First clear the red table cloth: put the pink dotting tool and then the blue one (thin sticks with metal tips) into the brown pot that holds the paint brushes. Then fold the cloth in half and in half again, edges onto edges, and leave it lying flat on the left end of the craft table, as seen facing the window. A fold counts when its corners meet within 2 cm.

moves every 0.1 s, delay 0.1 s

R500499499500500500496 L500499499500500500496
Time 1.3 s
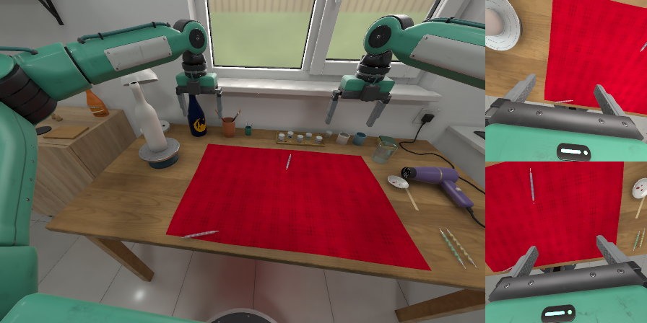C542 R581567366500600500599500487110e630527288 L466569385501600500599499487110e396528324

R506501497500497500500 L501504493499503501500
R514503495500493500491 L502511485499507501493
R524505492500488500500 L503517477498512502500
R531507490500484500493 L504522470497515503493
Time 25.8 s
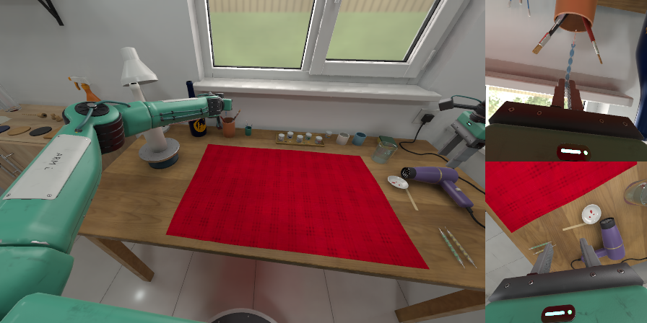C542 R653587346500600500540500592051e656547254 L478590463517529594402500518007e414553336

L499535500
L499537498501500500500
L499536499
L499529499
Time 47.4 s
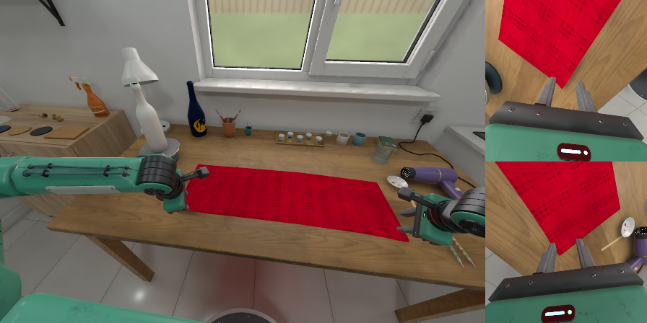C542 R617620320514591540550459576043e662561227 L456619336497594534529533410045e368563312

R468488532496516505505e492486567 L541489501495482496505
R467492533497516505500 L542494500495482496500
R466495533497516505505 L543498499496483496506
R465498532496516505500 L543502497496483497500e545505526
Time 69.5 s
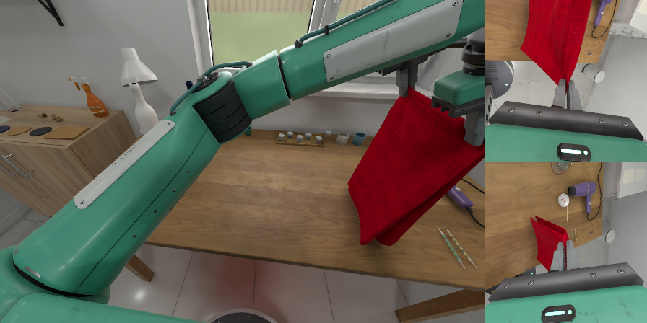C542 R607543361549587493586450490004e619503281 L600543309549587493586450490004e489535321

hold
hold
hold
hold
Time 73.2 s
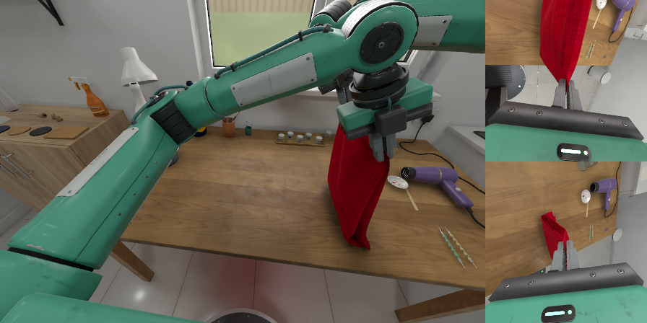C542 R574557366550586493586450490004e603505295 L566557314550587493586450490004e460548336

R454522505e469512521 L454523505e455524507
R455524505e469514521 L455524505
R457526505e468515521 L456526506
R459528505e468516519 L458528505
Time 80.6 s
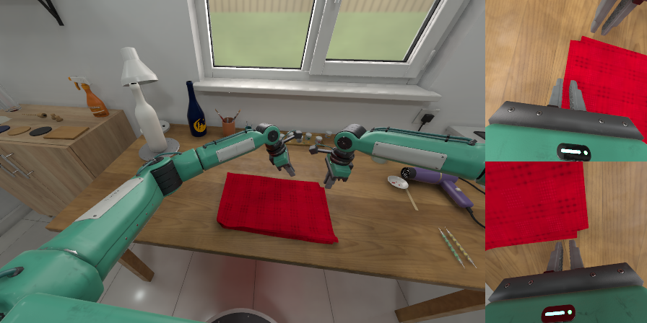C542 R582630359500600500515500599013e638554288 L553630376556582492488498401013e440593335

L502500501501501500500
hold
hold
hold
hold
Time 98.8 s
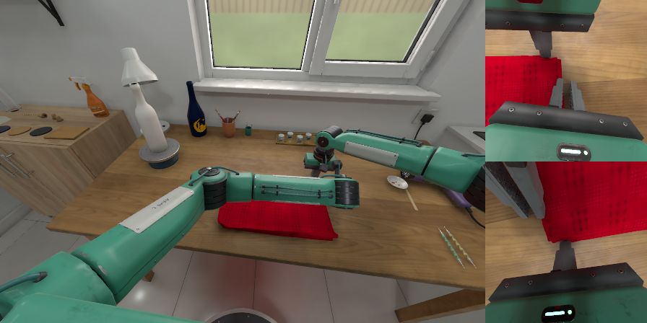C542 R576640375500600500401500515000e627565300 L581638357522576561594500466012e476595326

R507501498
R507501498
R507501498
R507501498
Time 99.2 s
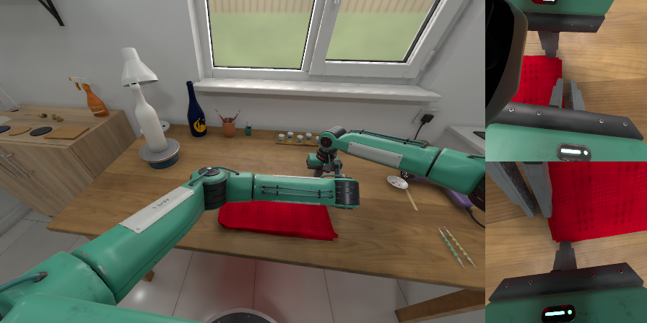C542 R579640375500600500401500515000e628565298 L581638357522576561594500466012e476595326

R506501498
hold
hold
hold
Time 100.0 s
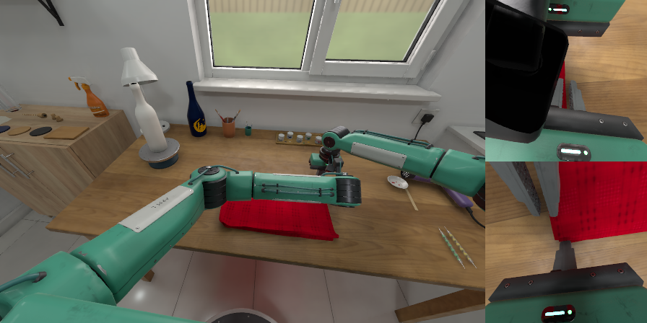C542 R581640374500600500401500515000e629565297 L581635357522577560594500466012e476594326

R499485497499501501500 L477475497496499501500
R498484495496503502500 L463480496492498502506
R497490495492506504500 L454486497490497503500e466497512
R496495495488509506500 L450490497490497503506e462498511
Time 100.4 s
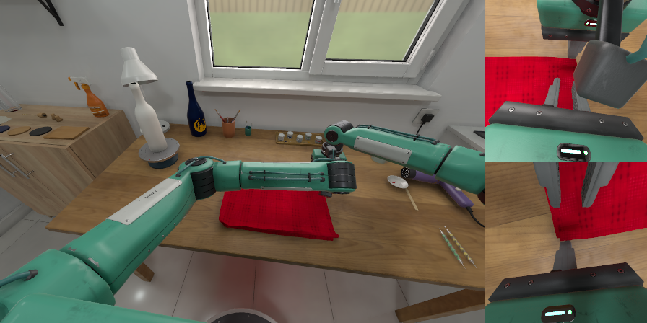C542 R581634373497600496402498518000e630563297 L570625355520582554594499467023e469590331

R497498495487511507500 L449491498490497503500e460500509
R497498495487510507500 L450492497489496503506e462503506
R497498494487510507500 L450493497489496503500e462502505
R496498494487511507500 L449495497490497503505e460502503
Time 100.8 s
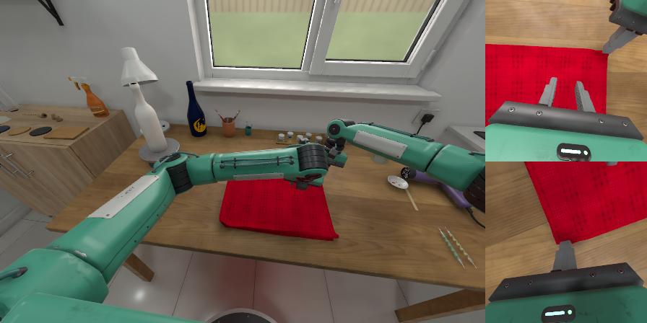C542 R580634370482595475407492537000e626566300 L545621354513591540596498473035e447589335

R495497495487511507500 L448497498490497503500e459502501
R496497495487510506500 L448499499489496503506
R496498495486510507500 L448501499489496503500
R496497495487510507500e490508507 L449502499489497503506
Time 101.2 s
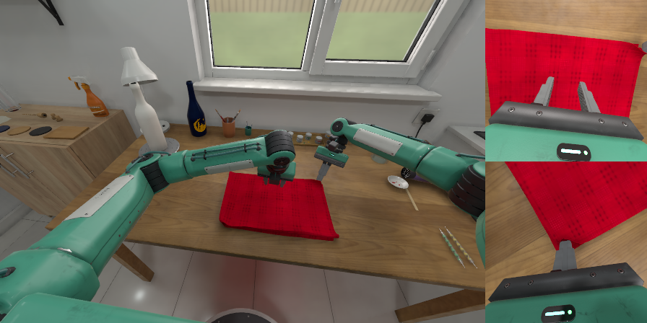C542 R578633369469587462414492551000e624569301 L526620354509596528597498477046e433590335

R496498495487511507500 L448504500489497503500e458495495
R496496496487511507500 L449506500489497503505e458486495
R496497495486510507500 L449506500489497503500e459490492
R496497495487510507500 L451506500490497503503
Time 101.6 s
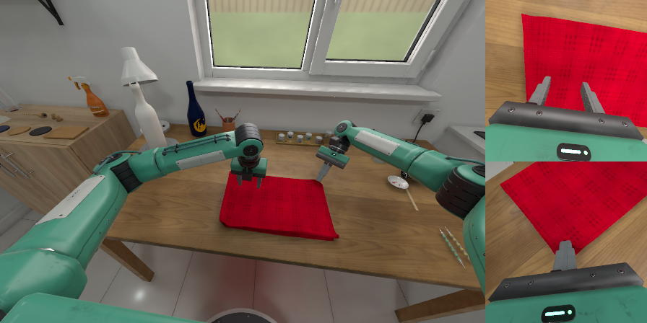C542 R577632367453574452425495566000e621573303 L503623354504599512598499482057e414588333

R497498496489509506500 L458505500492497503500
R498498497492507504500 L468504500493498502500
R498498498496503502500 L483502500496499501500
L494500499
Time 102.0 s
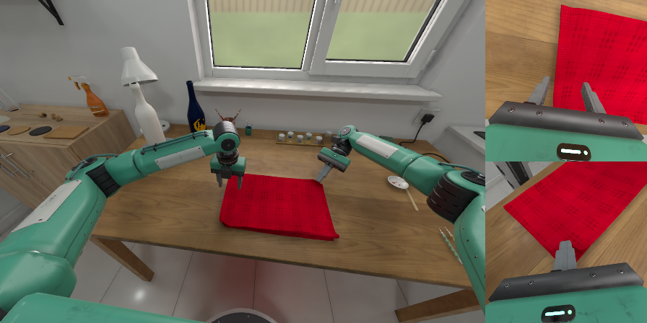C542 R576631366441562448434500575000e620577303 L487625354501600500599499485060e400588328

hold
R500499498500500500500
R499499499
R499499499
hold
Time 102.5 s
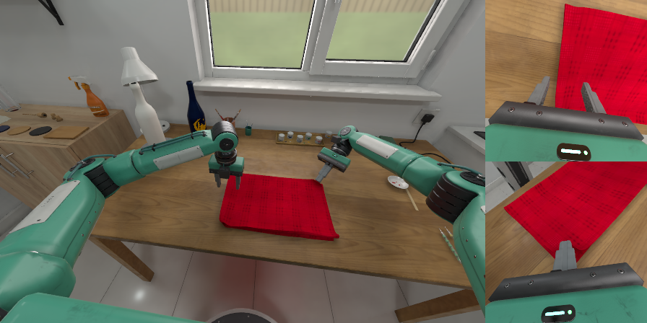C542 R576631366441562448434500575000e619578304 L486625354500600500599500485060e399588328

hold
L501499499
hold
hold
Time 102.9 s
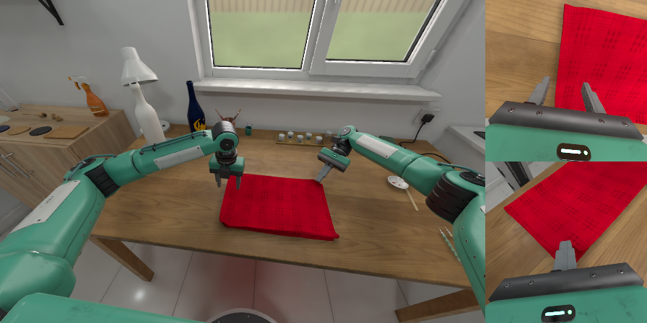C542 R576631366441562448434500575000e619578304 L487625354500600500599500485060e399588328

hold
R502499501501502499500
R506499504502504498500
R509499506502506497500
R511500507503508496500
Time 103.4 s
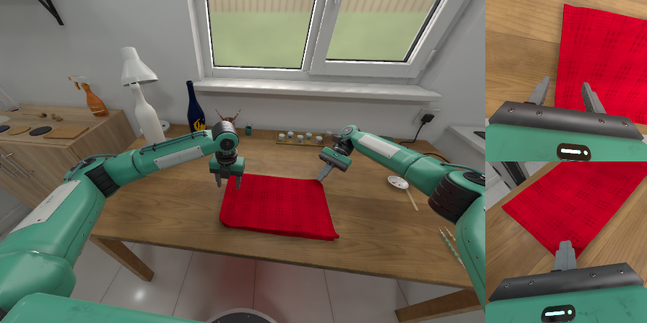C542 R578631368440564452438500578000e621577303 L487625354500600500599500485060e400588328

R511500508503508495500
R511500508503508495500
R511500508503508495500
R512500507503508496500
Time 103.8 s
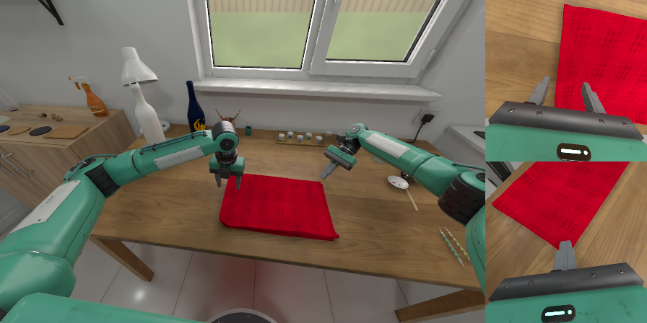C542 R583632371440570462447501585000e623576301 L487625354500600500599500485060e400588328

R510499506503507496500
R507499505502505497500
R503499502501503498500
hold
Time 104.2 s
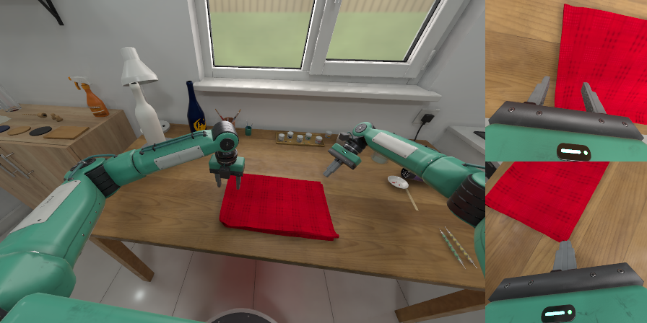C542 R587632374440574470455500589000e626575299 L487625354500600500599500485060e399588328

hold
hold
R497500496500505500500e505499496
R496501493500510500500e514500487
R496501491501513500500e519499483
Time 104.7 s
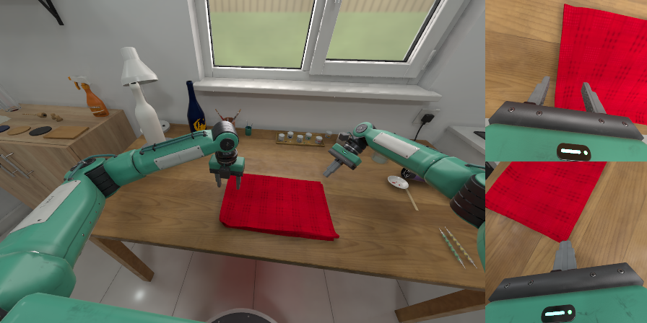C542 R586632374440574472458501591000e628574297 L487625354500600500599500485060e400588328

R494502491501515500500
R494502490500517500500
R495502490500516501500
R496503492500514501500
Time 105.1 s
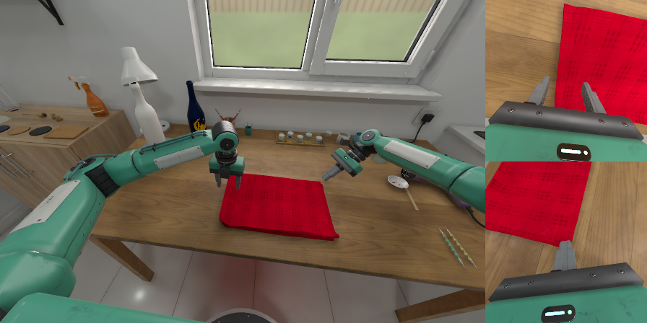C542 R584634369434575489483500599000e640574285 L487625354500600500599500485060e399588328

R496504493500512500500
R496506494500507500500
R497507496
R498506498
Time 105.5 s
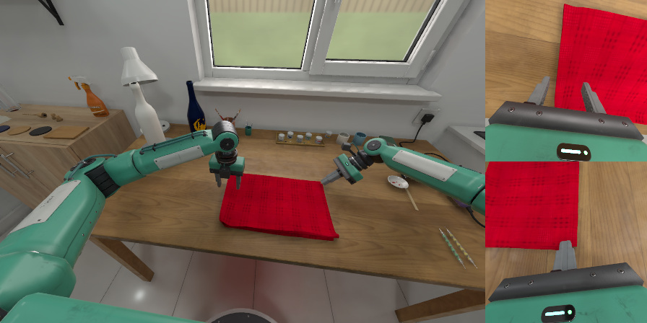C542 R582637367433574498497500600000e643575280 L487625354500600500599500485060e399588328

R498504498
hold
R499501498
hold
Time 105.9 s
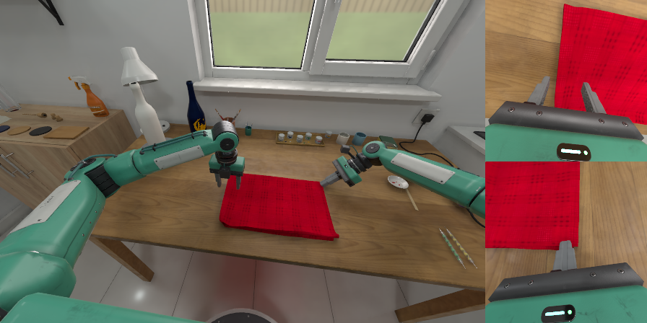C542 R582638367433574498497500600000e643575280 L487625354500600500599500485060e400588328

hold
R498501501
R497501502
R496501504
R496501505
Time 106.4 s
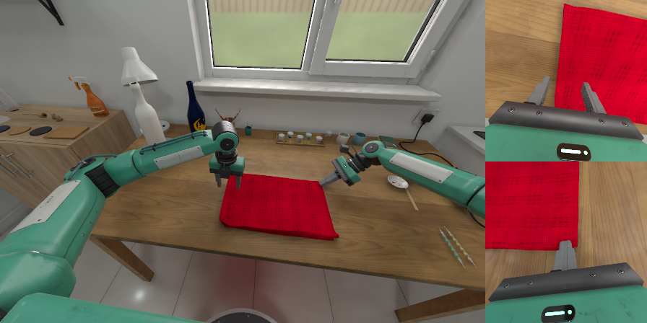C542 R582638368433574498497500600000e643576281 L487625354500600500599500485060e400588328

R496501504
R497501503
R498501502
Re497498504
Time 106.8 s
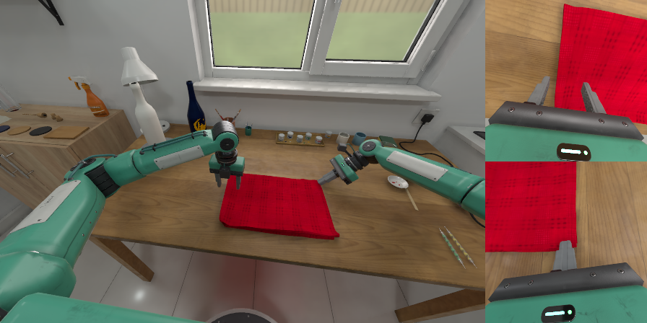C542 R581638370433574498497500600000e641576283 L487625354500600500599500485060e400588328

hold
hold
R499501499 L512501503502499498496
L526501507503499496488
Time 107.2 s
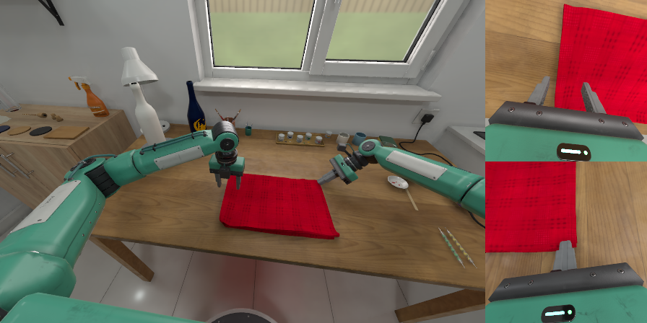C542 R581638370433574498497500600000e641575284 L487625355501600501599500486060e400589328

L538502509504499494500
L545502511506499492493
L548502512506499492500
L548502512506498492492
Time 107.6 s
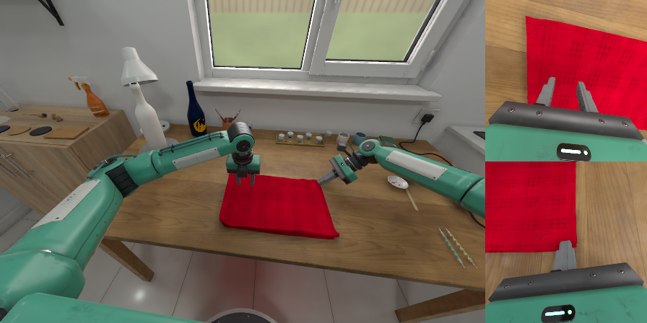C542 R580638370433574498497500600000e641575283 L508627360511599508599490487041e414592332

L549502512507498491500e533504506
L549502512507498491492e533502505
L549501512507499491500
L549502512507499491493
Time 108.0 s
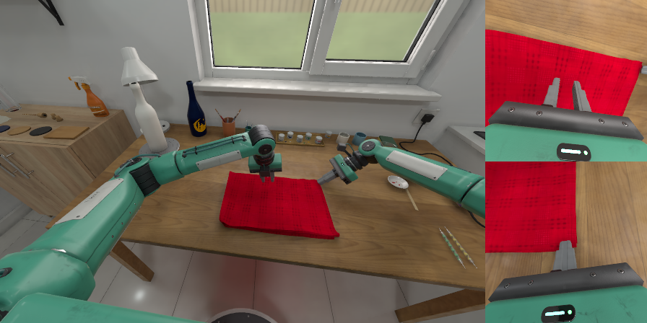C542 R580638370433574498497500600000e641575283 L527628365522596517597480488025e425593334

L549502512506498492500
L549502512506498492492
L548504512507498491500
L546507512507498491497e532505496
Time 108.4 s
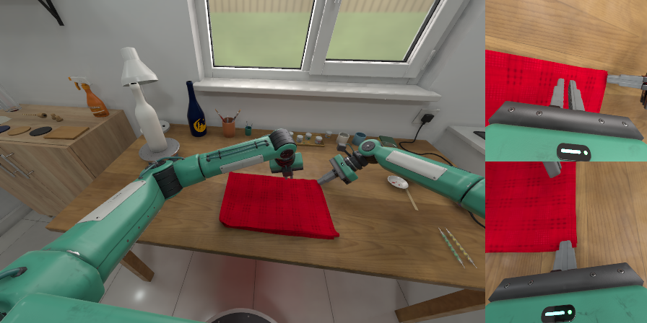C542 R580638370433574498497500600000e641575283 L549629371532591526595470489009e441595334

L542509511507499492500
L538509510506499492495
L529509507504499494500
L520507505503499496500
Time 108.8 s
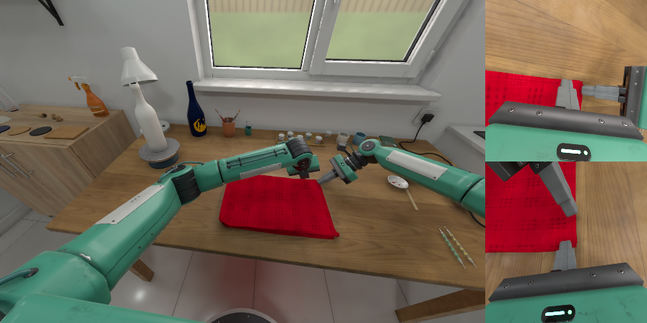C542 R580638370433574498497500600000e641575283 L569634376542584534591460487000e457598331

L509503502
L502500500501500499500
L499499500501500499500
hold
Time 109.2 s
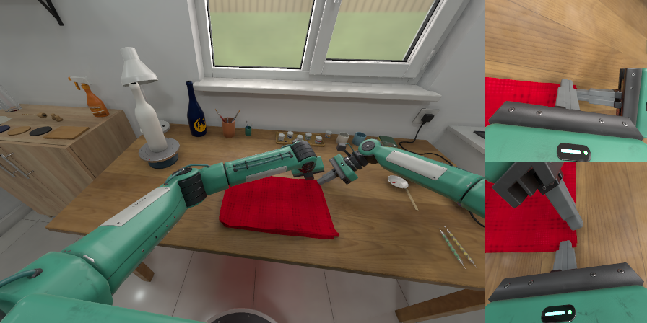C542 R580638370433574498497500600000e641575283 L571635377544582536590458487000e459599330

L499500499
L499503500
L499507500
L499507500
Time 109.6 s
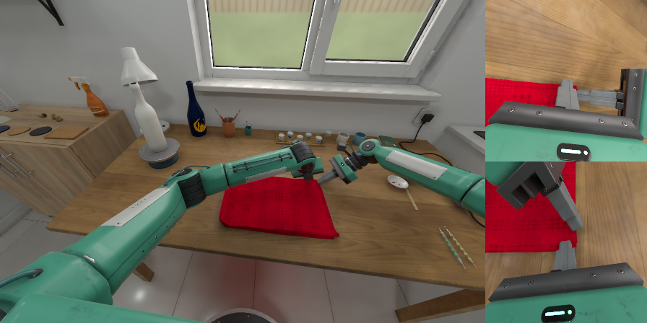C542 R580638370433574498497500600000e641575283 L571637377544582536590458487000e459600330

L499506500
hold
L499504500
R499501500
R498501500 L500504500
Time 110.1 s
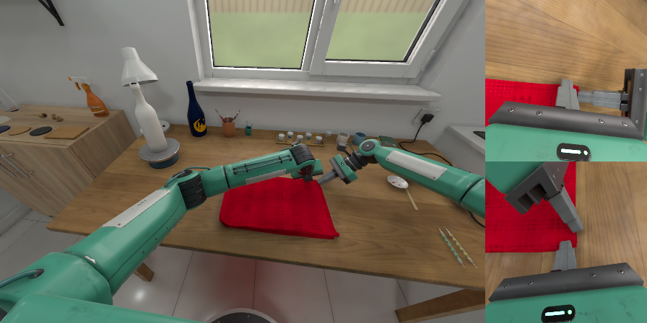C542 R580638370433574498497500600000e641575284 L572638377544582536590457487000e459601330

R498501500 L501504500
R497501501 L501504499
R497501501 L501504499
R497501501 L502504499
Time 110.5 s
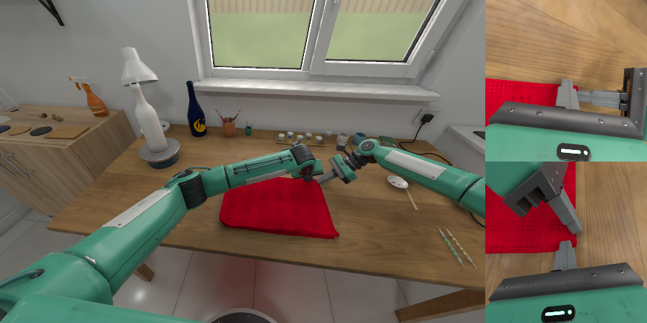C542 R579638371433574498497500600000e640575284 L572638377544582537590458487000e459601330

hold
R498501500
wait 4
R498501500
R497501501
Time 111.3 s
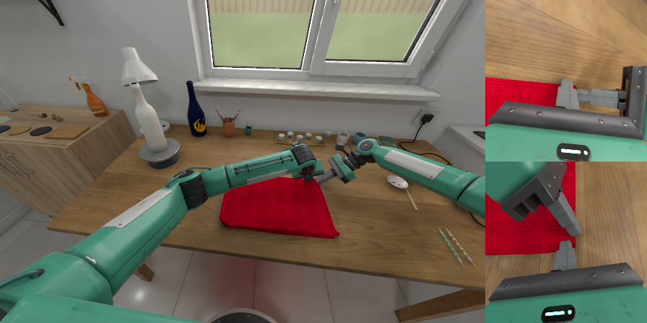C542 R579638371433574498497500600000e640575285 L572638377544582537590458487000e460601330

R497501501
R497501501 L501503499
L500500499
L499496499
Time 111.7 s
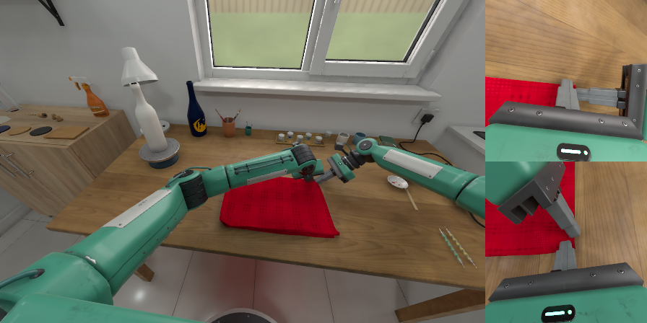C542 R578638371433574498497500600000e640576285 L572638377544582537590458487000e460601330

L496490499
R499501499 L493484499e493492504
L490484499e492491505
L490488498
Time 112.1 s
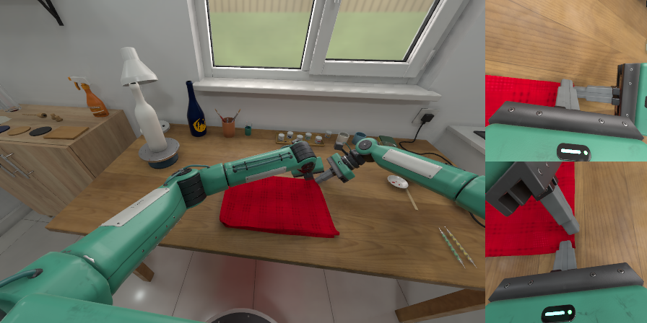C542 R578638371433574498497500600000e639576285 L571634377544582536590458487000e458599330

L494493499
hold
hold
hold
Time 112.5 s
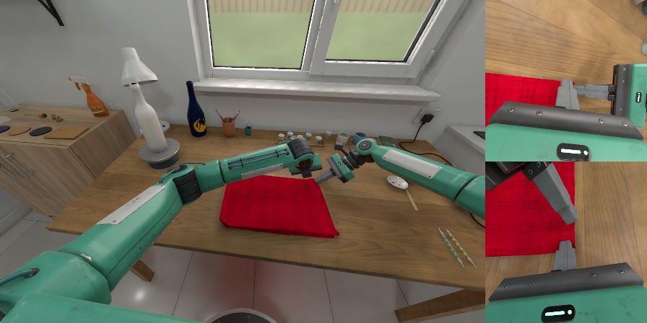C542 R578638371433574498497500600000e639576285 L568631376544582536590458487000e455598331

L499499499
hold
hold
L498499499
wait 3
R499499499
R499498499
